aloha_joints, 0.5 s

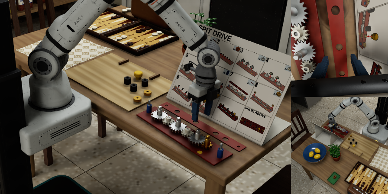R joints 56 33 102 -1 46 -142, 360 -441 46, -2 1 -100, 100 -6 -2, 53. Torso joints 380. Base. Camera -783 -1266 920, 63 60 -50, 70 -71 3
[0.970, 0.576, 1.785, -0.015, 0.798, -2.475, 0.48, 0.380, 0.000, 0.000, 0.000]

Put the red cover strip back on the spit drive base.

[0.973, 0.595, 1.798, -0.007, 0.752, -2.483, 0.45, 0.380, 0.000, 0.000, 0.000]
